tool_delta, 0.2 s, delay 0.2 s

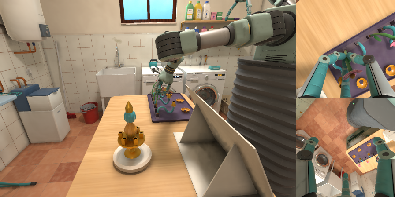R 587 -119 1034, 0 100 0, -88 0 -48, 142, tips 0 -82 147, 71 41 147, -71 41 147. L 60 310 849, -38 92 14, -3 -16 99, 2, tips 0 10 144, 7 -4 144, -8 -5 144. Base. Camera 452, -1 38 93, 100 2 0

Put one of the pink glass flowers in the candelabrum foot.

R500500500 L531461467505500485518t500478486i475515479m526517477 B500500500
